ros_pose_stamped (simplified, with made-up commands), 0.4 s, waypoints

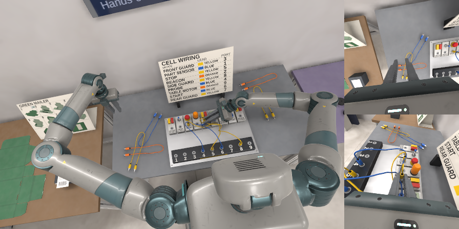R 535 0 75, 0 74 -67, 100 0 0, 14. L 600 483 277, 0 0 -100, 0 -100 0, 27. Base. Camera 29 108 1163, 47 7 -88, -13 -98 -15
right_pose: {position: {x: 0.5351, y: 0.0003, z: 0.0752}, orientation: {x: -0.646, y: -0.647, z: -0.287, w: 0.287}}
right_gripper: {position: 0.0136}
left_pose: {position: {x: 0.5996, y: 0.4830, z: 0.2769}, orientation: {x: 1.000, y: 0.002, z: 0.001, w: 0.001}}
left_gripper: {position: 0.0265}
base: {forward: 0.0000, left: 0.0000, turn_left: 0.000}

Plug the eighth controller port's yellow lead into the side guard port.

right_pose: {position: {x: 0.5402, y: -0.0097, z: 0.0725}, orientation: {x: -0.646, y: -0.647, z: -0.287, w: 0.286}}
right_gripper: {position: 0.0000}
left_pose: {position: {x: 0.5994, y: 0.4829, z: 0.2771}, orientation: {x: 1.000, y: 0.002, z: 0.002, w: 0.001}}
